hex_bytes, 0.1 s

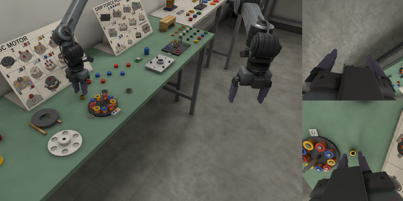R -313 739 918, 0 100 0, -92 0 39, 34. L 354 561 675, 0 100 0, -100 0 0, 94. Base. Camera 788, 2 65 76, 100 -3 0

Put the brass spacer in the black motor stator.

7FA808850800800800A3B800800800800800800000800800800
